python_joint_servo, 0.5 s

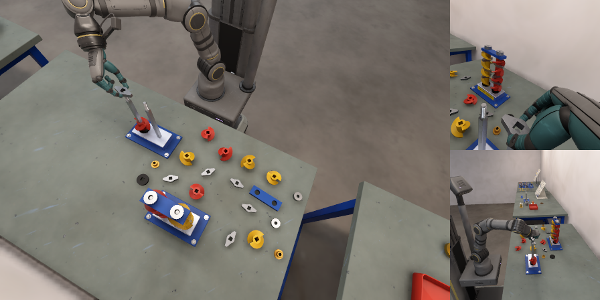R joints 28 10 -7 69 46 89 -31, 460 -89 1020, -9 49 -87, 98 18 0, 13, tips 14 21 105, 12 55 105, 6 38 53. Torso joints 314. Base. Camera 707 327 1502, -41 -12 -90, -44 90 8
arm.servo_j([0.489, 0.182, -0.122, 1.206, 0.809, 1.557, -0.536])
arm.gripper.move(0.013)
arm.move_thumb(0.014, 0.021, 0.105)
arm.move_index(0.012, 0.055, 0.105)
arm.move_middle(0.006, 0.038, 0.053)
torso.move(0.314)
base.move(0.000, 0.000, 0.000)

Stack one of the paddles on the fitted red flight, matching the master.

arm.servo_j([0.483, 0.129, -0.119, 1.488, 0.815, 1.390, -0.695])
arm.gripper.move(0.000)
arm.move_thumb(0.015, 0.033, 0.102)
arm.move_index(0.015, 0.042, 0.102)
